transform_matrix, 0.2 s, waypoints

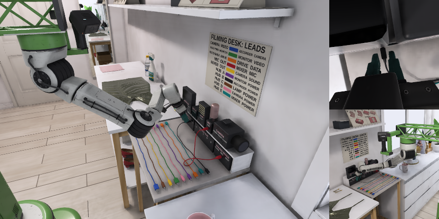R 945 119 861, 43 0 -91, 1 -100 0, 21. Base. Camera 473 -799 1492, 30 82 -48, 94 -35 -1
matrix: 0.905 0.005 0.425 0.945 0.005 -1.000 0.001 0.119 0.425 0.001 -0.905 0.861; gripper: 0.021
base: 0.000 0.000 0.000

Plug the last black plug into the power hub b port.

matrix: 0.905 -0.030 0.425 0.931 -0.026 -1.000 -0.014 0.112 0.425 0.001 -0.905 0.885
